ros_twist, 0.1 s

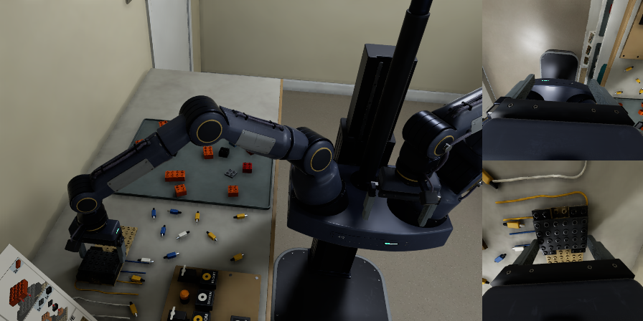R 346 -708 38, 0 0 -100, 1 -100 0, 95. L 308 -21 264, 0 0 -100, 0 -100 0, 110. Base. Camera 945 -304 906, -77 -7 -64, -12 99 4

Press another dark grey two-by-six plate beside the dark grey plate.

right_twist: {linear: {x: 0.000, y: 0.000, z: 0.000}, angular: {x: 0.00, y: 0.00, z: 0.00}}
right_gripper: {position: 0.110}
left_twist: {linear: {x: 0.000, y: 0.000, z: 0.000}, angular: {x: 0.00, y: 0.00, z: 0.00}}
left_gripper: {position: 0.110}
cmd_vel: {linear: {x: 0.000, y: 0.000}, angular: {z: 0.00}}
